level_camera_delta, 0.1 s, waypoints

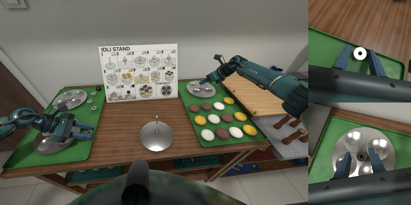R 306 409 616, -37 79 49, 80 0 59, 39. L -288 454 287, 68 71 20, 27 1 -96, 39. Base. Camera 479, 0 69 72, 100 0 0

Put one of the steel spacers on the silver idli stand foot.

R500500500499500500500 L500499500500500499479 B500499500
